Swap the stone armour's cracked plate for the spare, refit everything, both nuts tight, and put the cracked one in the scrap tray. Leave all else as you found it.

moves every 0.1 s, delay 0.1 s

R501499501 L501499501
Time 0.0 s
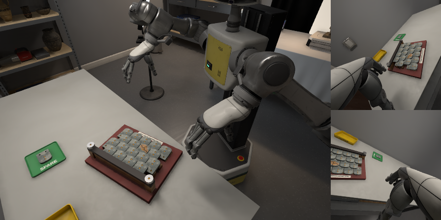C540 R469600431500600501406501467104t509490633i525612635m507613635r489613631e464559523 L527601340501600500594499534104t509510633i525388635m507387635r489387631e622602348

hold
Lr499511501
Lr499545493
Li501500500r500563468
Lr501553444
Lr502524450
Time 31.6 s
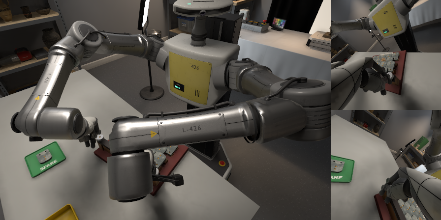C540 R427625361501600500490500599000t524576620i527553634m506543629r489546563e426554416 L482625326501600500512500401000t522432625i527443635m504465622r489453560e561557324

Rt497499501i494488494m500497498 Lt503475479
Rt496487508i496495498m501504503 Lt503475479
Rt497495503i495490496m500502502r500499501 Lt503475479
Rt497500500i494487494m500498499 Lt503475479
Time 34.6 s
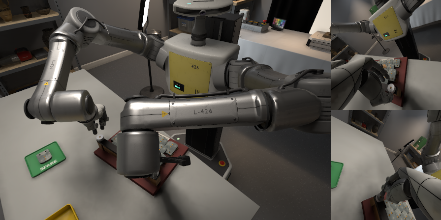C540 R433619369501600500490500599000t524575615i526550629m507578635r489544571e424545422 L486618332501600500511500401038t514477634i526422635m507422635r489456571e567554325

L500499502
Rt490450519
hold
hold
hold
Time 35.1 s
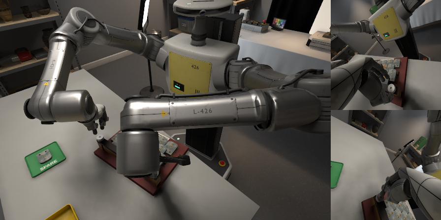C540 R433619369501600500490500599000t524574615i526550629m507578635r489544571e424545422 L485618333501600500511500401038t514477634i526422635m507422635r489456571e567554325

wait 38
Rt491458518i501520506m500492500
Rt491455518i502523506m500496500
Ri500525506m500501500
Rt491456518i500526506m500508500
Rt490448518i501533506m500510500
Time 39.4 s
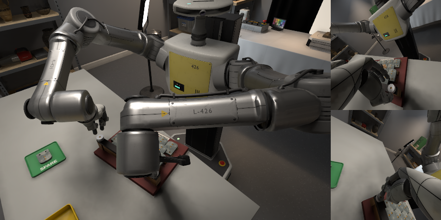C540 R433619369501600500490500599000t524574615i526549629m507577635r489544571e424545422 L485618333501600500511500401038t514477634i526422635m507422635r489456571e567554325

Rt490447519i502535507m500510500
Rt488439519i500535507m500511500
Ri501543507m500511500
Ri501545507m500511500
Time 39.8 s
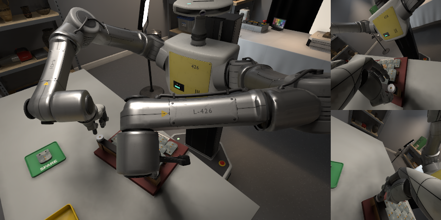C540 R433619369501600500490500599000t524575615i526550629m507591636r489544571e424545422 L485618333501600500511500401038t514477634i526422635m507422635r489456571e567554325

Rt487430519i501549507m500511500
Rt487434520i501550507
Ri501550506
Rt488435519
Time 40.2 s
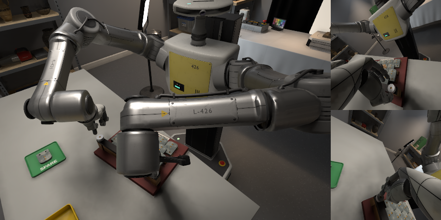C540 R433619369501600500490500599000t524575616i527551631m507602636r489544571e424545422 L485618333501600500511500401038t514477634i526422635m507422635r489456571e567554325

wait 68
Rt487434519i502546505
Rt490452521i503553503m500509500r500499505
Rt495479517i504582492m499525499r499506532
Rt501508504i506592484m498547487r495548557
Rt506527484i503596477m498551476r487596539
Ri502593473m499530482r492603500
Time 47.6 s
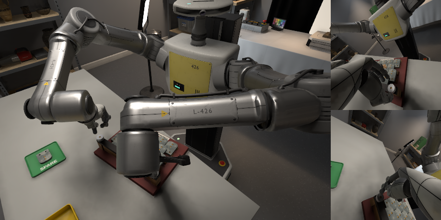C540 R433619369501600500490500599001t525583618i530562635m506640629r483567622e424545422 L485618333501600500511500401038t514477634i526422635m507422635r489456571e567554325

Rt504518484i500588472m499512490r500560481
Rt502507494i490554475m500506494r503518488
Rt501502498i493508493r502508492
Rt500500501i497502498m500503497
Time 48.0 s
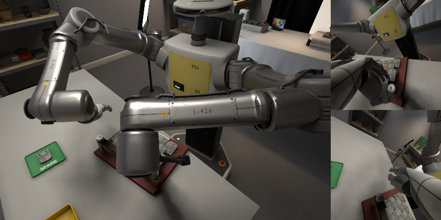C540 R433619369501600500490500599037t530603603i532649611m505664612r481650612e424545422 L485618333501600500511500401038t514477634i526422635m507422635r489456571e567554325

Rt496482516i497494505m500495505r500498502
Rt488446533i498479517m501478517r502453523
Rt482410531i497468522m502465521r506404507
Rt484410515i498476515m502457517r507402465
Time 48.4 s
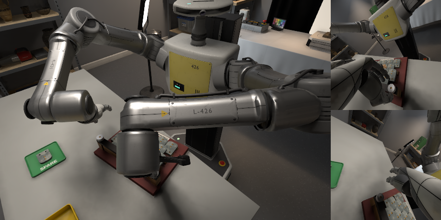C540 R433619369501600500490500599057t523571627i527637621m505651623r482625626e424545422 L485618333501600500511500401038t514477634i526422635m507422635r489456571e567554325

Rt490440501i499481509m501469508r505442445
Rt495468495r502483460
hold
Rr501499494
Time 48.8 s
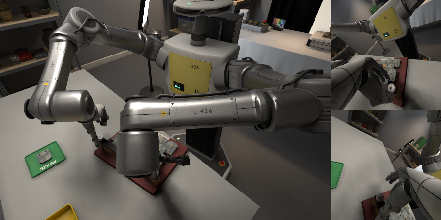C540 R433619369501600500490500599104t509493634i526613634m507613635r489544575e424545422 L485618333501600500511500401038t514477634i526422635m507422635r489456571e567554325

Rt500501500i500494501m500497500
Rt501504501i500493501m500495500 L500500501
R499500502t501507500i500492500m500492500 L500501501
R499501502t501508500m500491500
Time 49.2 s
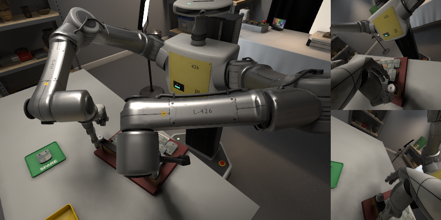C540 R433619369501600500490500599098t509493634i526606636m507609635r490543571e424545422 L485619332501600500511500401038t514477634i526422635m507422635r489456571e567554325

Rt502510500i500495500m500490500 L500500502
R500501502t502510500i500493500m500489500 L499500501
R500501502t502511500i500490500m500489500 L499501501
Rt502511500i500489500m500489500 L500501501
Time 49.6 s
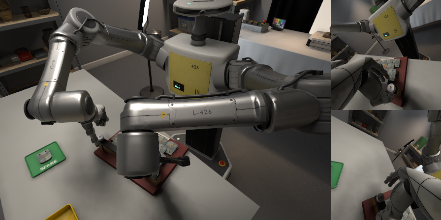C540 R433620370501600500490500599075t511506634i526598635m507596635r490543571e424546422 L485619332501600500511500401038t514477634i526422635m507422635r489456571e566554325

R500500501t502511500i500489500m500489500
R499501501t502510500i500489500m500489500 L500500501
R499503502t502509500i500489500m500490500 L500502501t500499500i500501500m500501500
R499505502t500503500i500495500m500495500 L500505501
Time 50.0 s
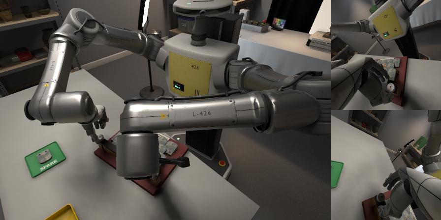C540 R432620369501600500490500599047t513519634i526583635m507582635r490543571e424546422 L485620332501600500511500401038t514477634i526422635m507422635r489456571e566555325

R500507501t500502500i500495500m500496500 L500508501m500499500
R500508501t500502500i500497500 L501509502t500493499i500503499m500503499r500500499
R500507501t500503500i500497500 L501507502t500499500i500501500m500501500r500500501
R501505502t500502500m500499500 L500504502t500495500i500502500m500502500r500500499
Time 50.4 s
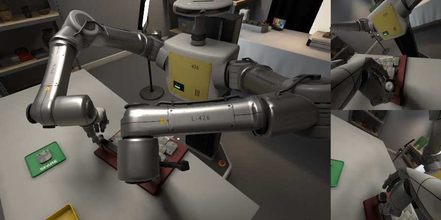C540 R432624369501600500490500599038t514523634i526577635m507576635r490543571e423548422 L485623332501600500511500401033t515473634i525424635m507424635r489456571e566557324

R501503502t501514497i499493498m500493498r500500498 L500502501t500502501i500499501m500500501r500500501
R500503502t500501500i500499500m500500501r500500501 L500502501
Rt500506499i500497499m500497499r499500500 L500502501
R500501502t499495501i500504501m500504501r500500501
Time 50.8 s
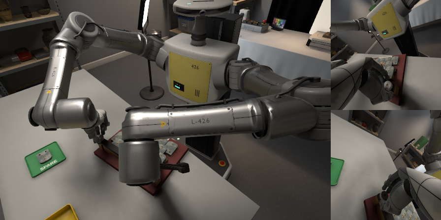C540 R432625370501600500490500599028t515529633i525573635m507574635r490543571e423548421 L485625332501600500511500401033t515474635i526424636m507424636r489456572e566557324

Rm500502500
Rt499496501i500503501
hold
R500499501
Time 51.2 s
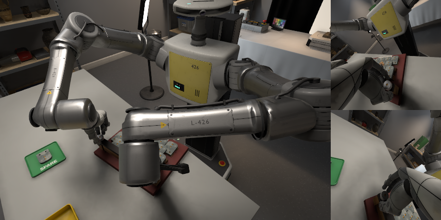C540 R432626370501600500490500599034t514525634i525576635m507576635r490543571e423548421 L485625332501600500511500401034t514474635i526424636m507424636r489456572e566557324

R501499500 L500501502
R502499500 L500501503
R501499500
hold
Lm500499500
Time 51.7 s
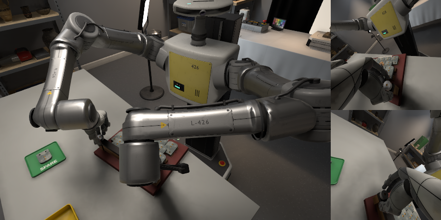C540 R433626369501600500490500599034t514525634i525576635m507576635r490543571e423549421 L485626333501600500511500401034t514474635i526424636m507425635r489456572e566557324

hold
Rt501504500i500497500m500497500 Lt501495500i500505500m500503500
Rt501505500i500495500m500496500 Lt501494499i500507499m500505500
Rt501505500i500495500m500496500 Lt501494499i500507499
Rt501504500i500495500m500496500 Lt501495500i500506500m500505500
Rt501504500i500497500m500495500 Lt500502500m500505500
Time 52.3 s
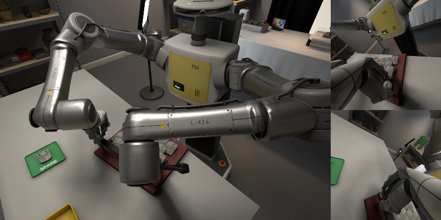C540 R433626369501600500490500599025t515530634i525572636m507572635r490543571e423549421 L485626333501600500511500401022t515469634i526431635m507429635r489456572e566557324

Ri500500499m500501500 Li500502500
Rt501503500i500501500m500501500 Li500499500m500505500
Rt501503500 Lt501495499i500503499m500501499r500500499
Rt501504500 Lt501490498i499506498m500502498r500500497
Rt500502499i500498499m500498499 Lt501487497i499507498m500504498
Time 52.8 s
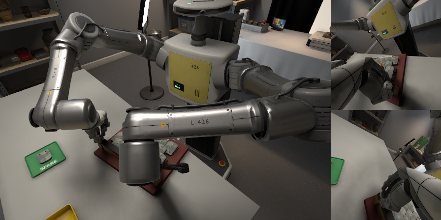C540 R433625369501600500490500599021t516534634i526572636m507572635r490543571e423549421 L485625333501600500511500401020t515469634i526433636m507433635r489456571e566557324

Rt500505498i499496499m500496499r500500498 Lt500492499i499505499m500503499r500500497
Rt501509497i499494498m500494498r500500497 Lt500493499r500500497
Rt501510497r500500497 Lt500493499r500500497
Rt500510497r500500497 Lt500492498r500500497
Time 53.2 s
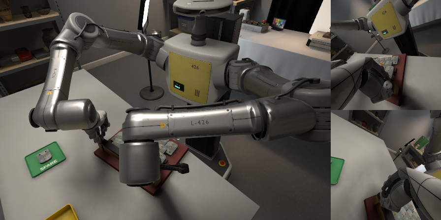C540 R433626369501600500490500599018t516535634i525570635m507570635r490543569e423549421 L485626333501600500511500401019t516468634i526433636m507433635r489456567e566557324

Rt500510497r500500497
Rt500509497r500500497 Lt500492498r500499497
Rt500509497r500500497
R500499501t501513496i499494499m500494498r500501497 Lt500489497i499507498m499505498r500499497
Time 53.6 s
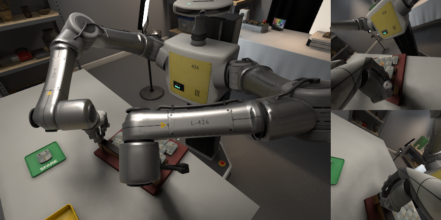C540 R433626369501600500490500599018t516536633i525570635m507570635r490543565e423549421 L485626333501600500511500401019t516468634i526433636m507433635r489456564e566557324

R498499499t501515496m500493498r500501497 L499499500t501488497
R497499497t501515495i499493498 L498499498t501487497i499508498m500506498r500499498
R496499496t500514496m500492497r499501498 L497500497t501487497
R495499496t501513496i499491498m500492497 L497500497t500487496i498510497m500507497r500498499
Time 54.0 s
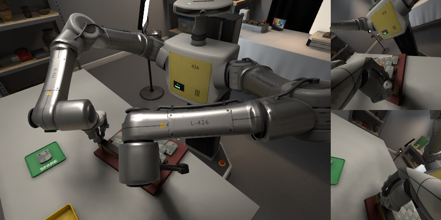C540 R432625368501600500490500599015t517539633i526570635m507569635r490544562e424550420 L485625332501600500511500401018t516467634i526433636m507433635r489455561e565558324

R495499495t500512496i499491498r500502499 L497499497t501486496i498511497m499508497
R495500495t500511496 L497499496t501485495i498512496m499509497
R496500496t500511496 L497499497t501485495
R495500496t501512496 L497499497t501485495
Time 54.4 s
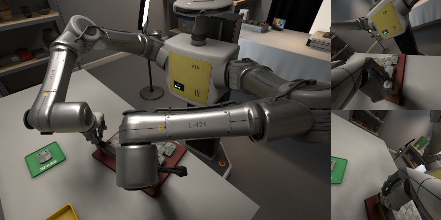C540 R431625366502600500490500599010t517541632i526567635m507569635r489546560e424551419 L484625330501600500511500401011t517462633i527434636m506436634r489453560e564559324

R495500497t500511496m499492497 L497499497t501487496m500504498
R495500496t500511496 L497499497t501487496i497511496e494499501
R495500496t500511496m500492497 L497499497t501488496i497512496
R495500496t500510497 L497499497t500489496i497513496
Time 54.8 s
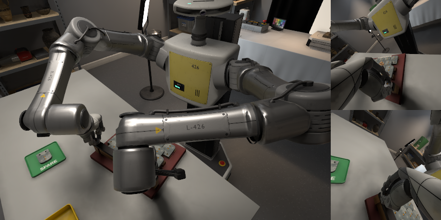C540 R430625364502600500490500599009t517542632i525566635m506569635r489547560e425552417 L483626329501600500511500401008t517460633i527433636m506438634r489453560e563558324

R495500495t500510497 L497498497t500489497
R495500495t500510497 L497498497t500489497
R495500496t500510496 L497498496499500501500t500489497i497514496
R496500497t500510496 Lt500489497
